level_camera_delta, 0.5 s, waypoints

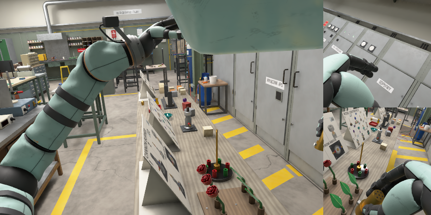R 399 278 539, -51 86 0, -1 0 100, 10, tips 12 26 104, 19 49 106, 4 50 105. L 60 -12 512, 97 -8 -24, -20 33 -92, 81, tips 13 10 103, 20 -89 104, 5 -89 105. Base. Camera 629, -2 30 95, 100 8 0

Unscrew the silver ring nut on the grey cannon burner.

R499500500500500500490t501514495i499494497m500493497 L499500500500500500500t500500500i500500500m500500500 B504431562
